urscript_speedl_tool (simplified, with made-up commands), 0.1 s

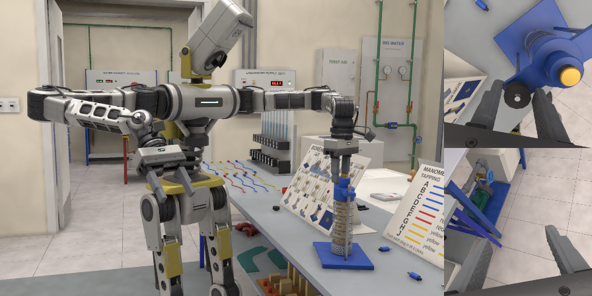R -101 219 863, 46 69 -55, -77 0 -64, 65. L 358 246 1169, 0 100 0, -79 0 -61, 37. Base. Camera 476, 0 13 99, 100 -1 0

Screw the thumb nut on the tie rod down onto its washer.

right: speedl(in_tool([0.000, 0.000, 0.000, 0.00, 0.00, 0.00]), a=5)
right: rq_move(104)
left: speedl(in_tool([0.003, -0.003, -0.005, 0.00, 0.00, -2.01]), a=5)
left: rq_move(170)
set_base([0.000, 0.000, 0.00])
